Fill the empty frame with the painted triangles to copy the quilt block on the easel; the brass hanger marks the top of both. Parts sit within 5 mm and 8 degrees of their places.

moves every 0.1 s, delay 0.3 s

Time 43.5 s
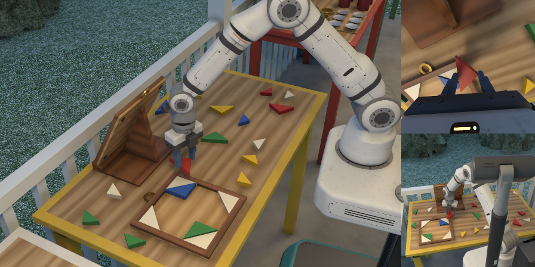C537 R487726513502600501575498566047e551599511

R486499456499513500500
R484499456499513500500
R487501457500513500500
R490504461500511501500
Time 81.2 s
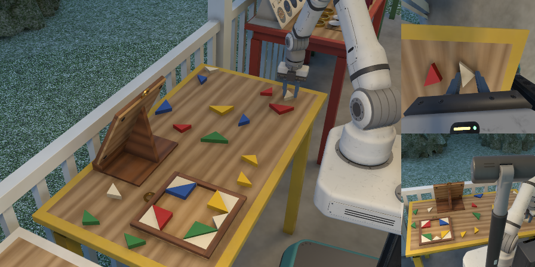C537 R590738630502600499593498465033e603601579

R491475484500496500500
R485485471500494500500
R480495463500492500500
R475500459499490500500
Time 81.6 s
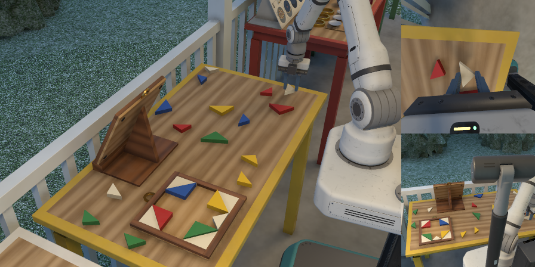C537 R589728628502600499594498467033e603594572

R472500458499490500500
R473500459500490500500
R474500459500490500500
R475499460500490501500
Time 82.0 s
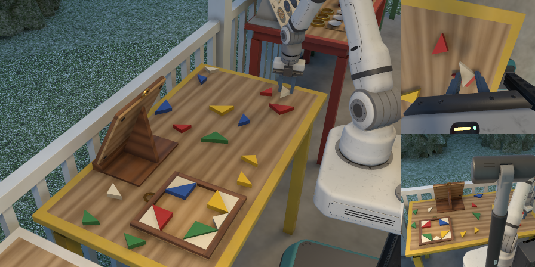C537 R579726613502600499598498479033e598589562

R476498460499491501500
R476499461499491500500
R475501461499490500500
R474501459500490501500
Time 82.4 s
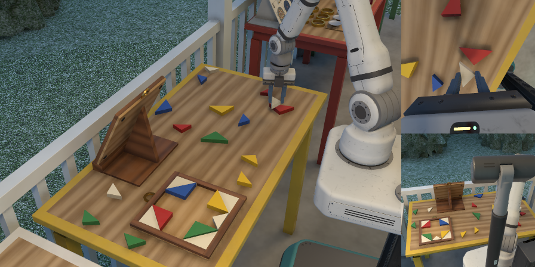C537 R568726595502600500600498494033e592586553

R475499457500490501500
R476499458499490500500
R475499460499491500500
R474499461499491500500
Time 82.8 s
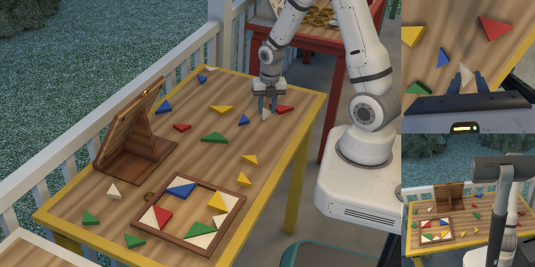C537 R557726578502600500600498508033e586584544

R475499460500490501500
R475500459500490501500
R475500459499490500500
R475499459499490500500
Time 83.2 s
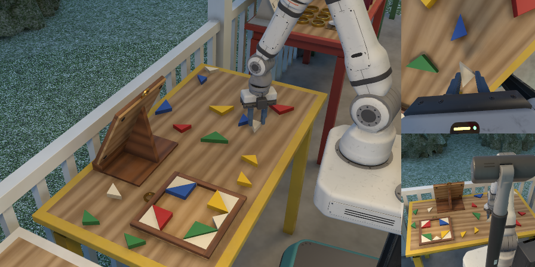C537 R546726560503600500597497523033e580583535

R475498459499490500500
R475498458499490500500
R474500457499491501500
R475500457499491501500
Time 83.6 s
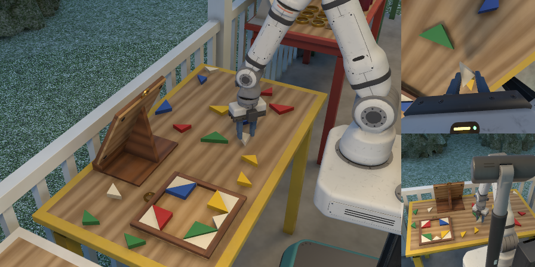C537 R535725543502600501593497537033e575584525

R476499458500490500500
R475501458500490500500
R473503458499491500500
R473503459499491500500
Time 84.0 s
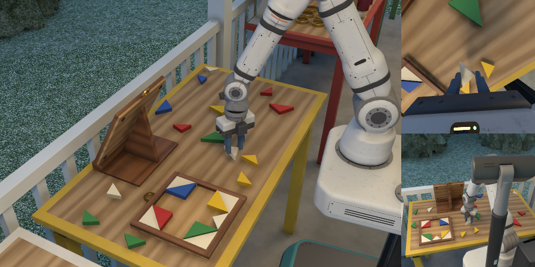C537 R524725524502600501587498550033e570586516

R474501459499490500500
R475499459499490501500
R476498459500490501500
R476498459500490500500
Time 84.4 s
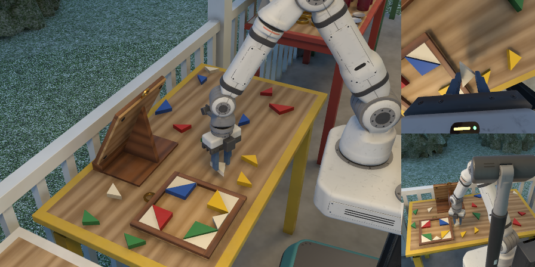C537 R513726506502600501578497562033e563590507

R476499459499490500500
R475500460499491500500
R475501459500491500500
R474501458500490500500
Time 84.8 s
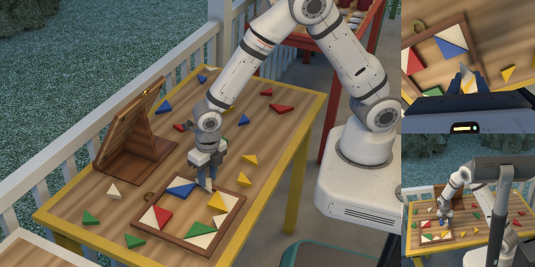C537 R502725489502600502568497573033e558594497

R474500459499490501500
R476500462499491501500
R478503466500492500500
R484509475500494500500
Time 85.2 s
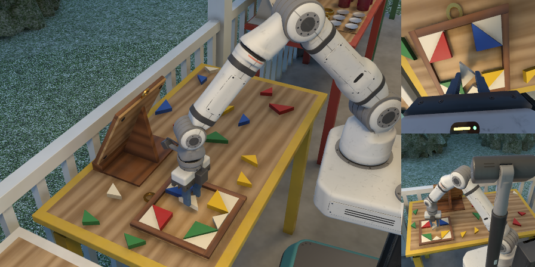C537 R492726473502600502558497581033e554600490

R490514486
R496512494499499501500
R499509498
hold
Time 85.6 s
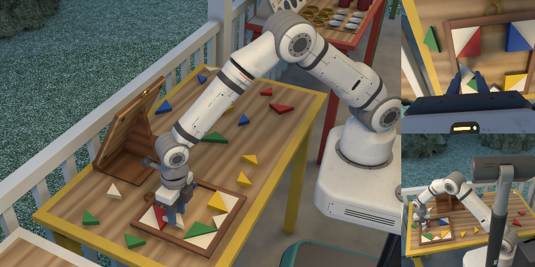C537 R482728458502600502548497588033e548609482

hold
hold
hold
hold
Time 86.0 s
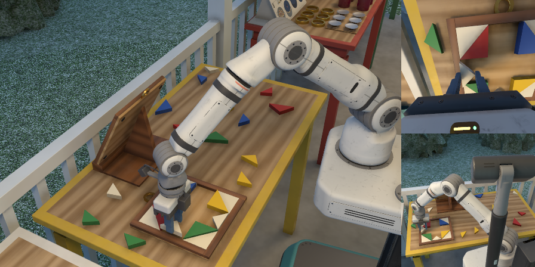C537 R482732457501600501547498588033e547610482

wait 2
R500501501
R500502501
R500502501
R500503500
R501504500
R501505500
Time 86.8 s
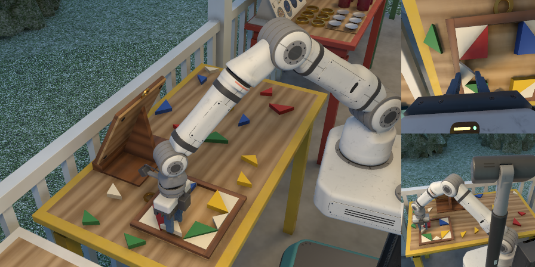C537 R482732458501600501547498588033e546611482

R501505500
R500504500
R500504500
R500505500
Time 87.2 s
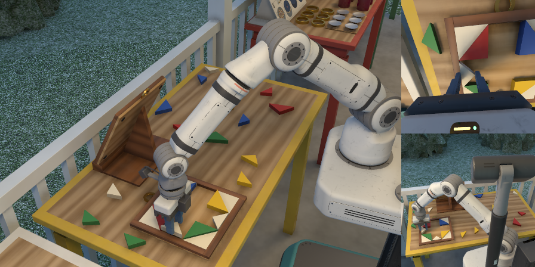C537 R482734458501600501547498588033e546612481

R500504500
hold
hold
hold
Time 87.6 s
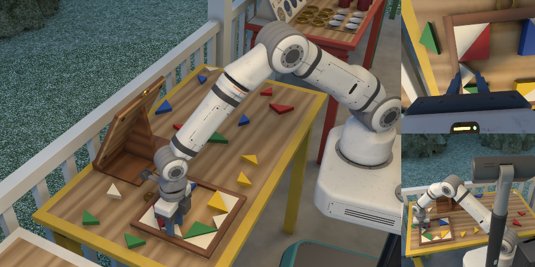C537 R482736458501600501547498588033e545613481

hold
hold
hold
hold
R500499499
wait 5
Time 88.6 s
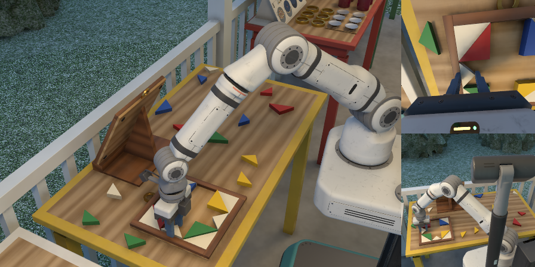C537 R482736457501600501547498588033e545613481

hold
hold
R500500500500500500516
hold
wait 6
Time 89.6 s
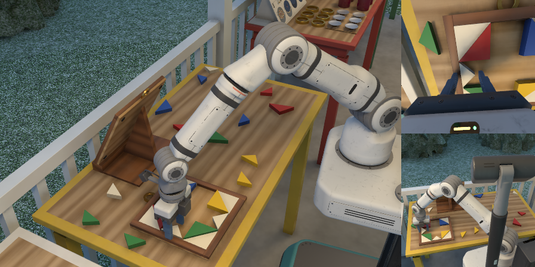C537 R482736457501600501547498588049e545613481

R500497499
R500494499
R500488499
R500485499
R500490499
R500497500
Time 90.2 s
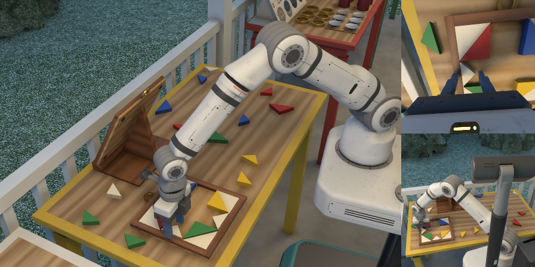C537 R482733457501600501547498588049e546611481

hold
hold
R501496500
R500492500
R496487499
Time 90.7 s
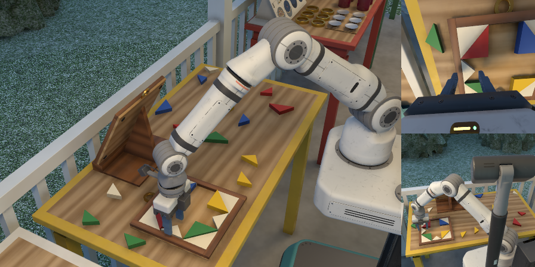C537 R482731457501600501547498588049e547610481

R489485497500499500500
R477490494500498500500
R467496491500497500500
R460500490500497500500
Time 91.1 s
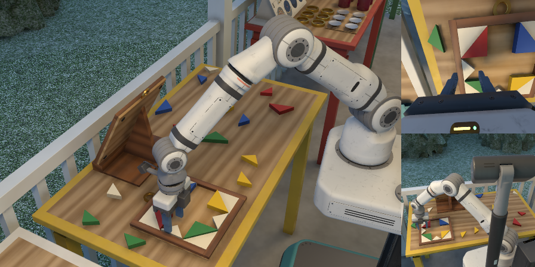C537 R481728457501600501547498588049e548609482

R459502491500497500500
R460507491500497500500
R464512491500497500500
R478518494
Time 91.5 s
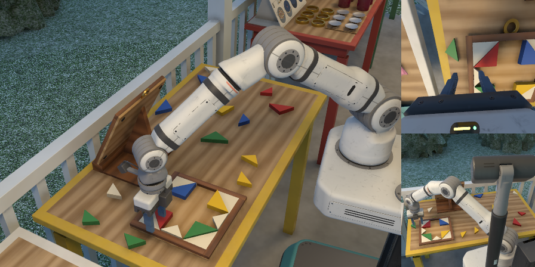C537 R466725453501600502543498590049e540621480

R492520498
R499516499
R500510499
R501505500
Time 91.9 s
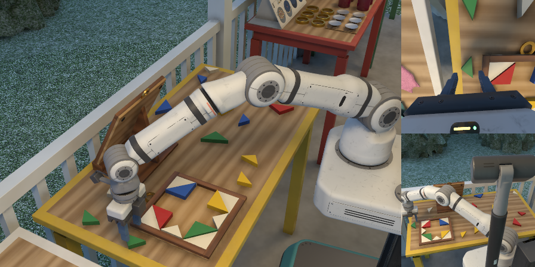C537 R454730450502600502540497591049e533634478

hold
R500499500
hold
hold
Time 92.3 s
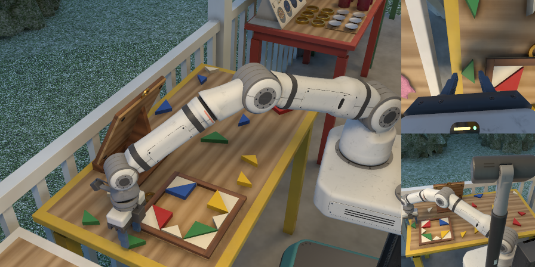C537 R453735450501600502540498591049e532637478

hold
R500502500500500500503
R500504500500500500495
R500506499
R501507498500500500490
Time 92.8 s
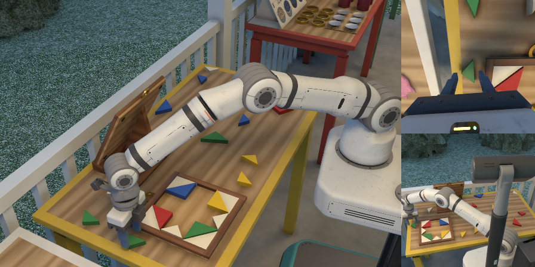C537 R453735450501600502540498591052e532637478

R501507498
R501505499
hold
hold
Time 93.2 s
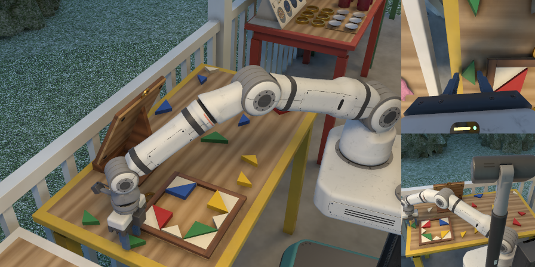C537 R453738449501600502540498591042e532639478

R500500500500499500487
hold
R500500500500500500500
hold
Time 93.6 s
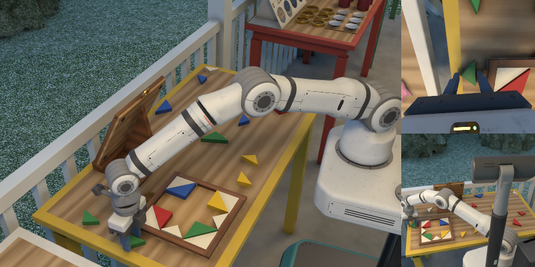C537 R453739449501600502540498592034e532639477

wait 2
R500497500
R501493499
R501485499
R501479500500499500500
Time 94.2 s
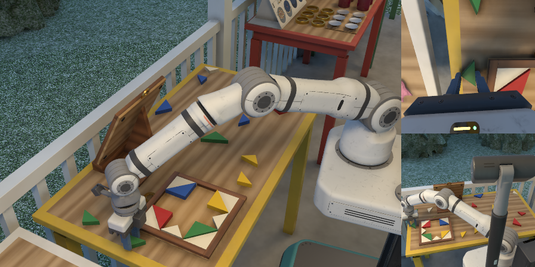C537 R453739449501600502540498592033e532639477

R502477501500495500500
R505479502500490500500
R508483502500486500500
R510490503500483500500
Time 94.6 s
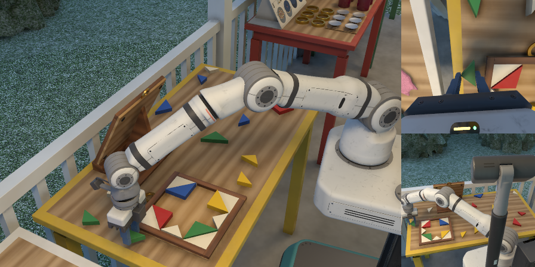C537 R454731449501600502537498593033e533634478

R510495503500482500500
R509498504500483500500
R510499504500483500500
R510499503500482500500
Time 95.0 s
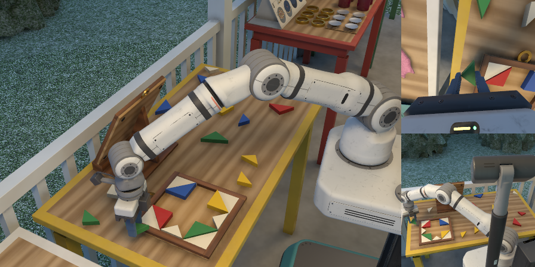C537 R457726451500600502514498599033e537627479

R511500502500482500500
R511500502500483500500
R511499503501483500500
R511499504501482500500
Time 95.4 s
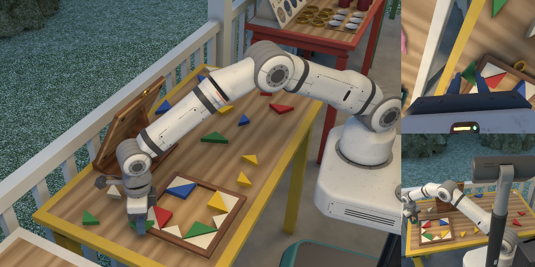C537 R462726452500600502487498599033e539622480

R510499504500482500500
R510500504500483499500
R510500503500483499500
R510499503500482500500
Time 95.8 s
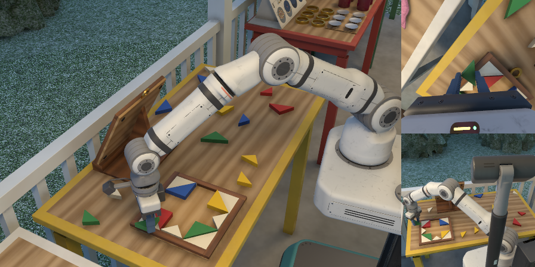C537 R466726453499600502461498592033e541618480

R510499504500482500500
R510499505500483500500
R510500504500483500500
R511500504500482500500
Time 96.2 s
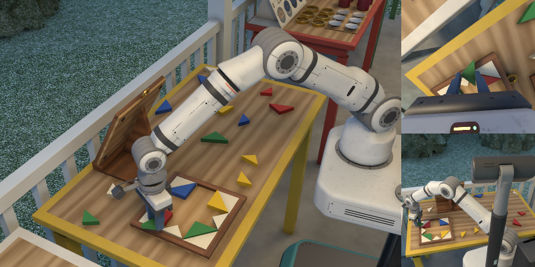C537 R470726455499600502438498579033e543615481

R511500504500482500500
R511500504500483500500
R511500503500483500500
R511500502500482500500
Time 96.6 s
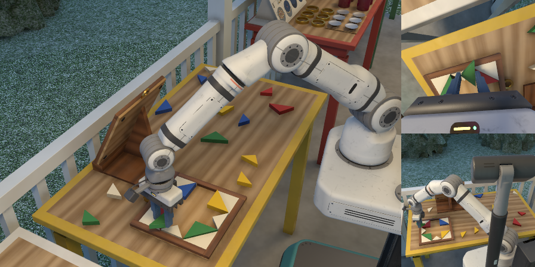C537 R474726456498600501420498559033e546611482

R511500502500482500500
R510500503500483500500
R510499504500483500500
R511499504500482500500
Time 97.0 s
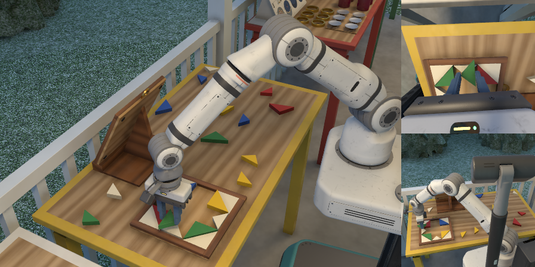C537 R479726457498600501407498536033e548608483

R511499503500482500500
R511500503500483500500
R510500503500483500500
R510500504500482499500
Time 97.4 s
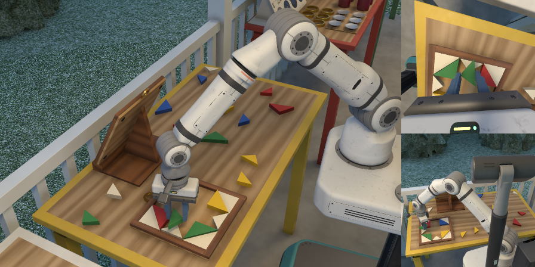C537 R484726458498600500401498510033e551605483

R510500503500482499500
R511500503500483500500
R511499503500483501500
R510499504500482500500
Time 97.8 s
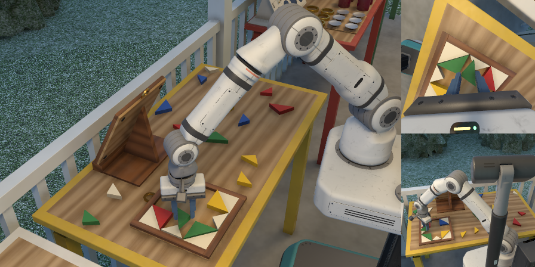C537 R488726459498600500401498483033e552603484

R510500504500482500500
R510500504500483500500
R511499503501483500500
R510500503500482500500
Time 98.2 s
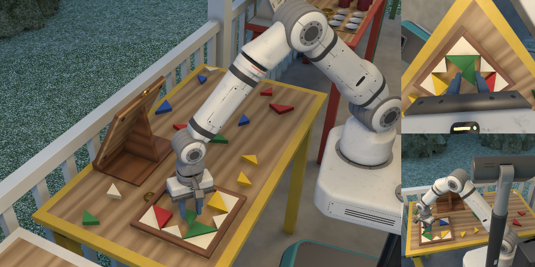C537 R492726461498600499409498458033e555600485

R510500503500482500500
R510499503500483500500
R510500503500483500500
R510501503500483500500
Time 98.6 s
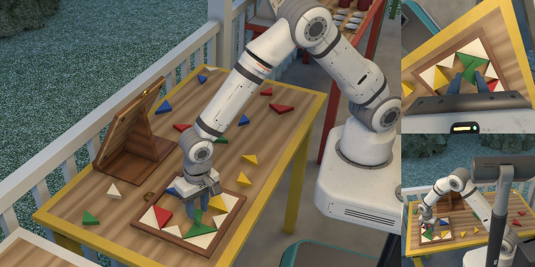C537 R497726462498600499424498435033e557598485

R510502503500484500500
R510504503500485500500
R507509502500489500500
R504513501500493500500
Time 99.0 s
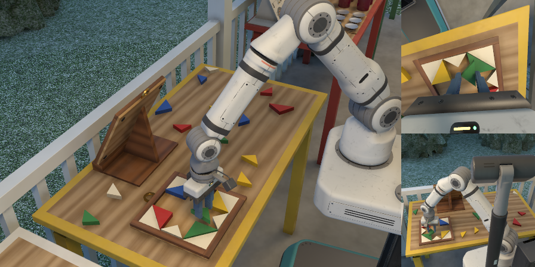C537 R502726463498600499443498418033e559596486

R502513500500496500500
R500509500
R500504500
hold
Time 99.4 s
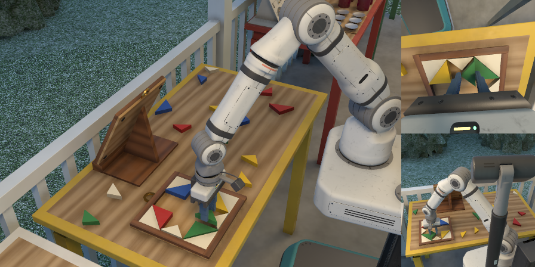C537 R504731463498600498453498412033e558598485

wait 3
R500500500
R500501499
R500501499500501500500
hold
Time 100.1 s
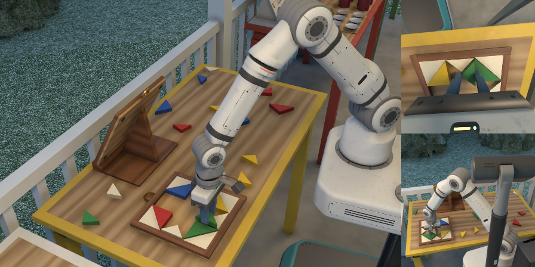C537 R504732463498600498453498412033e557598485

R500501500
R500502500
R499503500
R500503501
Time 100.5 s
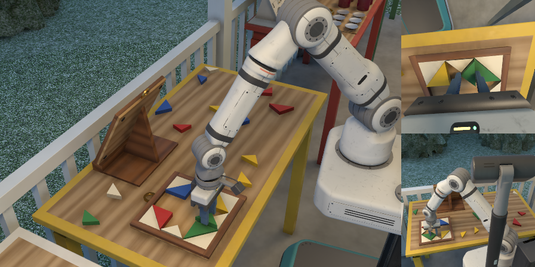C537 R504733463498600498452498412033e557599485

R500504501
R500504500
R500503499
R501501499
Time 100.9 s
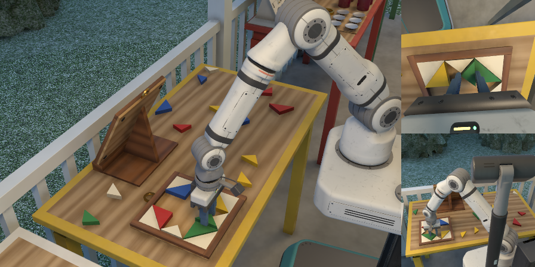C537 R504734463498600498453498412033e556600485

R502500499
R501499499
hold
hold
